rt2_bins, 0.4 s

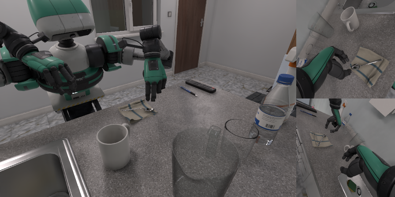R 409 -90 1059, 16 13 -98, 77 60 20, 26, tips 15 26 124, 24 67 126, 6 67 125, -10 41 66, -21 39 59. L 502 173 995, -17 10 -98, -86 47 20, 25, tips 15 -23 124, 24 -63 125, 6 -63 125, -10 -40 63, -21 -38 56. Camera 944 -139 1282, -72 50 -49, 58 82 -2

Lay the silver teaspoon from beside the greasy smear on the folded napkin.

0 128 128 128 128 128 128 187 128 128 128 128 128 128 128 128 128 128 128 128 128 128 128 106 178 165 118 109 152 50 128 145 128 128 111 128 128 110 128 128 128 130 128 128 130
